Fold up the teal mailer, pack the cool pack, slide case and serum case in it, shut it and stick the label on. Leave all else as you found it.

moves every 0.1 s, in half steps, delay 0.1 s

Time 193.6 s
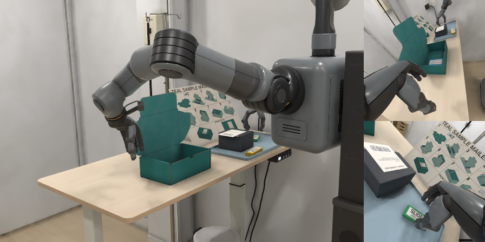C512 R582612720500600499406500535050t517513624i527580625m506580625r484581621e659548645 L461590557518598499492500400070t517497624i528410625m506410625r484410621e497511467

hold
hold
hold
R508530499
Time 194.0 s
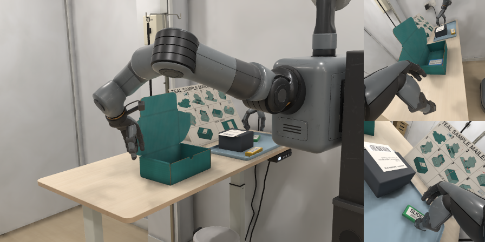C512 R583612720500600500406500535050t517513624i527580625m506580625r484581621e660548645 L462590557517598499492500400070t517497624i528410625m506410625r484410621e497511467

R515556497
R513552498
R504532501
R500516500
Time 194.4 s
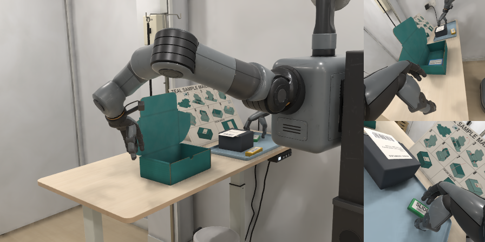C512 R585622720500600499406500535050t517513624i527580625m506580625r484581621e659552644 L462590557517598499492500400070t517497624i528410625m506410625r484410621e497511467

hold
hold
hold
Rt500503500i500497500m500497500r500497500
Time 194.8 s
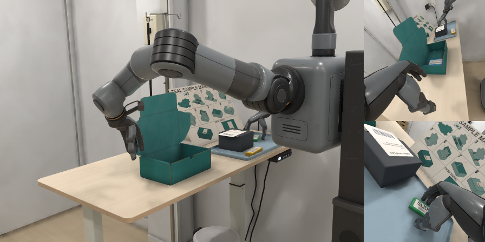C512 R585622720500600500406500535050t517513624i527580625m506580625r484581621e659553644 L462590557518598499492500400070t517497624i528410625m506410625r484410621e497511467

Rt500508500i499492500m500491500r501491500
Rt500512500i499488500m500488500r501488500
Rt500511500i499488500m500489500r501488499
Rt500505500i499494500m500494500r501494499
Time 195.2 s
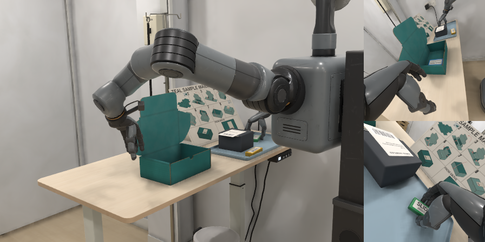C512 R585622720500600500406500535031t517522624i525569625m506569625r486568621e659553644 L462590557518598499492500400070t517497624i528410625m506410625r484410621e497511467

Rt500506499i500496499m500498499
Rt502521494i499490497m500496498r500498499
Rt503534488i499483494m500492496r500497499
Rt503533488i499482494
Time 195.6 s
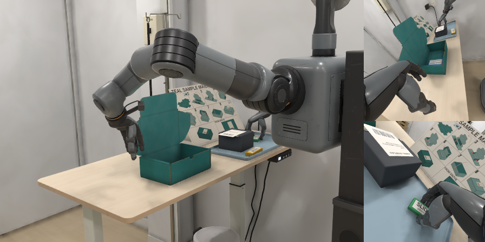C512 R585622720500600500406500535029t517524623i525569625m506569625r486568621e659553644 L462590557517598499492500400070t517497624i528410625m506410625r484410621e497511467

Rt503533488i498479493m500488496r500496499
hold
Rt503531489i498480494m500489497
Rt503529490i499482495
Rt503527491i499483495m500490497r500497499
Rt503525492i499484495m500491497
Rt502524493i499485496
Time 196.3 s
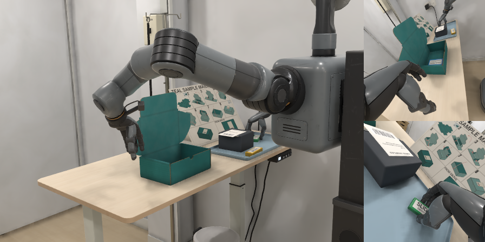C512 R585622720500600500406500535029t517524624i525568625m506568625r486568621e659553644 L462590557517598499492500400070t517497624i528410625m506410625r484410621e497511467

R500496500t502523493i499486496m500492497r500498500
R500480500t502522493
R500456500t502522494
R500418500e516458503
R494392492500496500500t503525493i499485496r500497499e516448503
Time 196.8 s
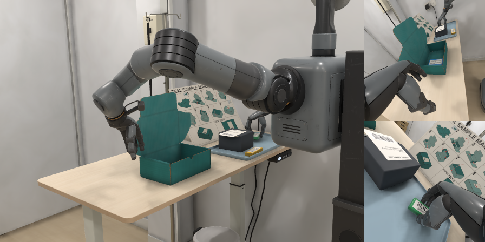C512 R585616720500600500406500535029t517523623i525568625m506568625r486568621e661548644 L462590557518598498492500400070t517497624i528410625m506410625r484410621e497511467

R470398467500488500500e513456500
R447426436500478500500t503526492m500492497
R429462416498470499500
R419488407498466499500
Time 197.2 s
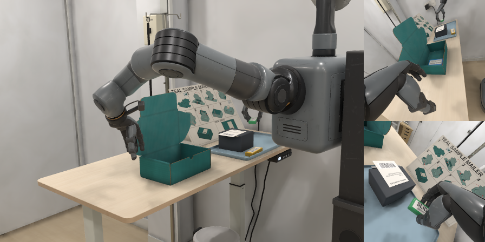C512 R577596710500600500403500524029t517523623i525568625m506568625r486568621e663541644 L462590557518598499492500400070t517497624i528410625m506410625r484410621e497511467

R415500402499466502500
R419500404499466502500e475508508
R418498402499466502500e464510511
R417498400500466500500e456514512
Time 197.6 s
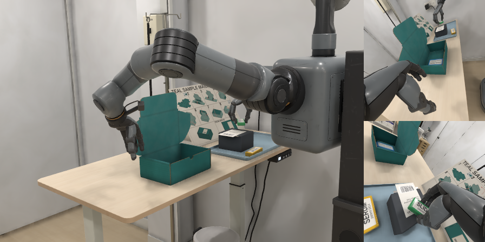C512 R556596686500600500400500495029t517523623i525568625m506568625r486568621e657543646 L462590557517598499492500400070t517497624i528410625m506410625r484410621e497511467

R417500403500466500500e451514511
R419500404499466502500e444518510
R418500402499466502500e434516510
R418498402500466500500
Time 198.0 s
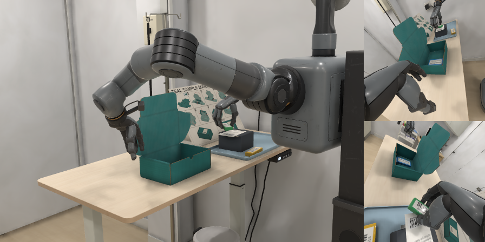C512 R540596667500600500404500472029t517523623i525568625m506568625r486568621e645547648 L462590557517598499492500400070t517497624i528410625m506410625r484410621e497511467

R419498404500466500500
R419498404499466502500
R418500402499466502500
R418500402500466500500e405506485
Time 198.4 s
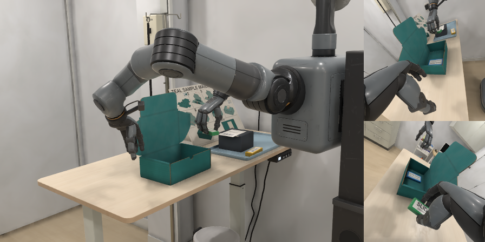C512 R522596646500600500415500448029t517523623i525568625m506568625r486568621e626551648 L462590557517598499492500400070t517497624i528410625m506410625r484410621e497511467

R419502404500466500500e402502477
R423510408500468503500e405508469
R437544423500474503500e422520465
R459584447500482500500e443534465
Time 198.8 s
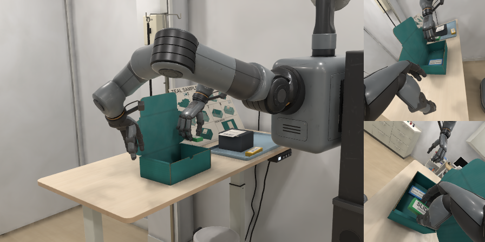C512 R504599625500600500431500428029t517523623i525568625m506568625r486568621e605553641 L462590557517598499492500400070t517497624i528410625m506410625r484410621e497511467

R481600476499492502500e471544473
R497600495e491544479
R503572503 L503498503
R503538503
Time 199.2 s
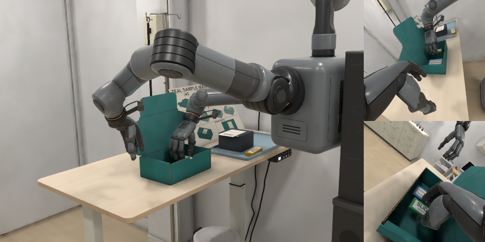C512 R500619620501600499435500424029t517523623i525568625m506568625r486568621e601561636 L462590557517598499492500400070t517497624i528410625m506410625r484410621e497511467

R501516498
L500500497
R500500500
L500500500
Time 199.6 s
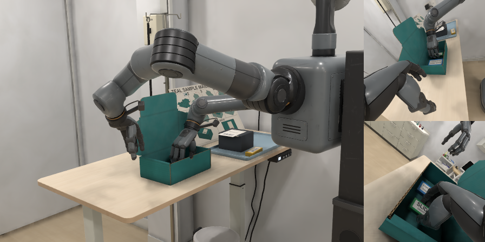C512 R500623620500600499435499424029t517523623i525568625m506568625r486568621e601562636 L462590557518598499492500400070t517497624i528410625m506410625r484410621e497511467

hold
hold
Rt501513497i499492498m500496499r500499500
Rt500499500i500499500m500499500r500499500
Ri500501500m500501500r500501500
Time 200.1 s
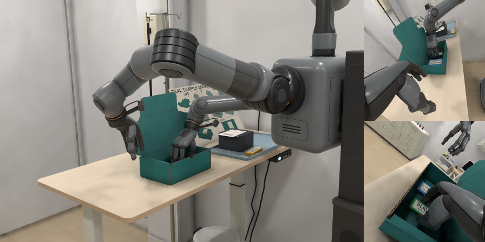C512 R500623620500600499435500424030t517522624i525568625m506568625r486568621e601562636 L462590557518598499492500400070t517497624i528410625m506410625r484410621e497511467

Rt500499500i500502500m500502500r500502500
Rt500499500i500503500m500503500r500503500
Rt500498500i500503500m500503500r500503500
Rt500493500i501508500m500508500r499508500
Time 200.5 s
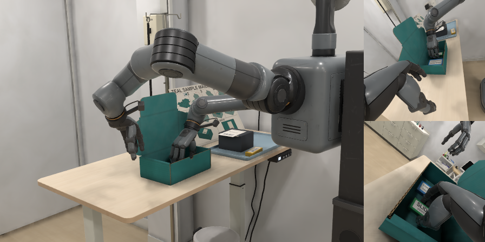C512 R500623620500600499435499424035t517520624i526572625m506571625r485571621e601562636 L462590557518598499492500400070t517497624i528410625m506410625r484410621e497511467

Rt500492500i501510500m500510500r499510500
hold
hold
Rt500499500i500501500
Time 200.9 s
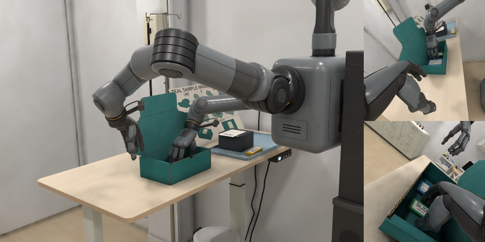C512 R500623620500600499435499424053t516512624i527581625m506581625r484580621e601562636 L462590557518598499492500400070t517497624i528410625m506410625r484410621e497511467

Rr500501500
R500486500
R500464500
R502432501
R502398501
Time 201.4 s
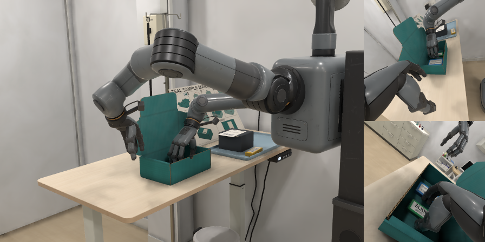C512 R500617621500600499435500424053t516512624i527581625m506581625r484581621e602559637 L462590557518598499492500400070t517497624i528410625m506410625r484410621e497511467

R524392512501510498500e532450533
R558414528500528497500
R590446545500542497500 L502498501
R609478554498550496500
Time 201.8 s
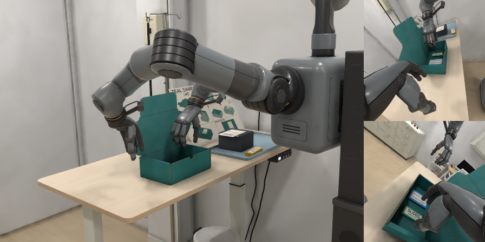C512 R508597625500600500425501434053t516512624i527581625m506581625r484581621e617550646 L461591557518598499492500400070t517497624i528410625m506410625r484410621e497511467

R617496557498554496500 L503498503
R615500556498556496500e638476507
R612502553500556494500e633464495
R611502552500554494500
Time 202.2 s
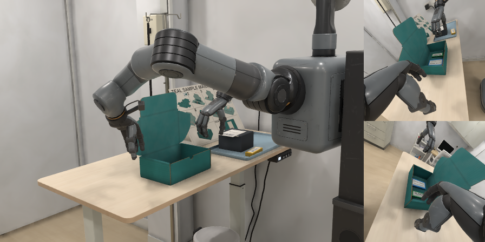C512 R534595637502600499404502471053t516512624i527581625m506581625r484581621e648545648 L462590557518598499492500400070t517497624i528410625m506410625r484410621e496512467

R614502555500554494500 L500500497
R614500557501554496500
R614500557501554496500
R614500557500556494500
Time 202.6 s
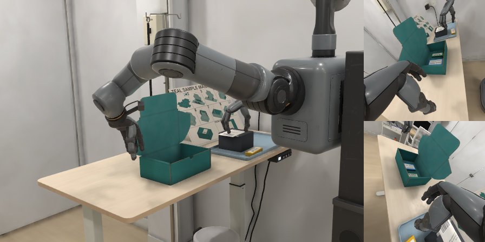C512 R559595649504600498401504512053t516512624i527581625m506581625r484581621e673534639 L462590557518598499492500400070t517497624i528410625m506410625r484410621e497511467

R606512551498556496500
R595532546501558496500
R567536533501546496500
R528518516500522497500
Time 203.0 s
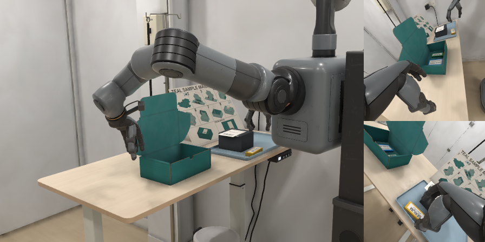C512 R582600660505600496415507553053t516512624i527581625m506581625r484581621e685524629 L462590557518598499492500400070t517497624i528410625m506410625r484410621e497511467

hold
hold
hold
hold
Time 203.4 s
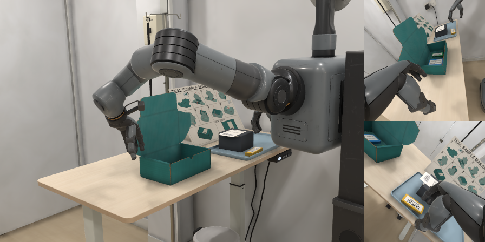C512 R583601661506600496418507557053t516512624i527581625m506581625r484581621e685524629 L462590557518598499492500400070t517497624i528410625m506410625r484410621e497511467

R500532500 L502500501
R497564500
R494574500 L500500503
R494568500
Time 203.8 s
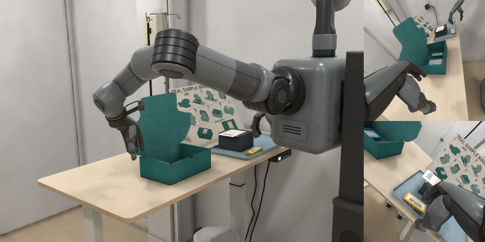C512 R583610661506600496418507557053t516512624i527581625m506581625r484581621e683532632 L462590557517598499492500400070t517497624i528410625m506410625r484410621e497512467

R498548499
R503528500
R509516508
R514512517 L500500497
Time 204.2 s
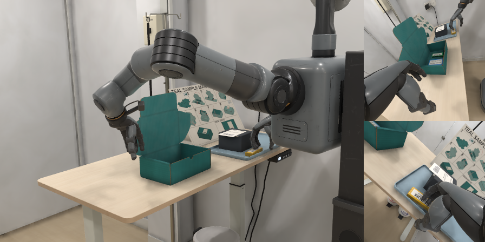C512 R582618661506600496418507557053t516512624i527581625m506581625r484581621e683536633 L462590557517598499492500400070t517497624i528410625m506410625r484410621e497512467

R524512531498500499500
R529512540 L500500506
R531512544m500501500
R531512544i500500499
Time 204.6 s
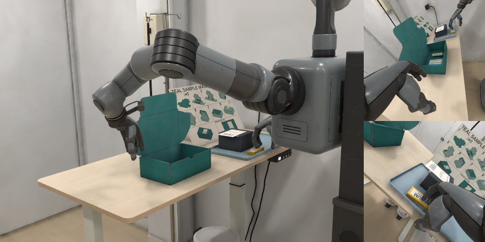C512 R586619668504600496417506556052t516512624i527581625m506580624r484581621e684534632 L462590557518598499493500400070t517497624i528410625m506410625r484410621e497512467

R529512543e496490502
R528512545e495490503
R525510545m500502501
R524510546i500501501m500503501
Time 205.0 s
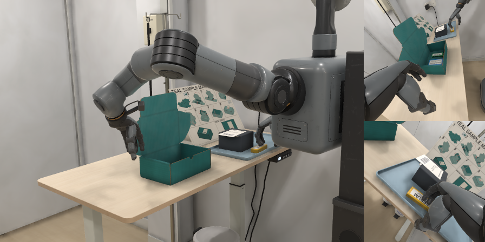C512 R591619677505600496417506556052t516512624i527580624m506580624r484581621e683531632 L462590557517598499492500400070t517497624i528410625m506410625r484410621e497512467

R524510546 L500500503
R522512545
R519512540i500501501 L499500502
R515508531m500503502
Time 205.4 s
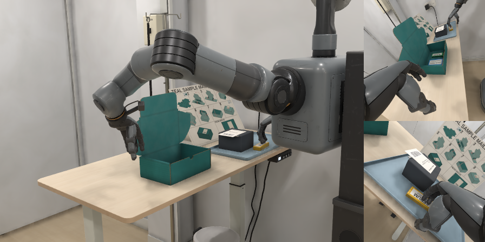C512 R595619686504600496417506556052t516512624i527580624m506580624r484581621e682531633 L462590557517598499492500400070t517497624i528410625m506410625r484410621e497512467

R506488521500502497500i500502501
R494468513500502500500
R468464512503500505500i500500499m500500499
R453472512508500509500i500499499m500498499
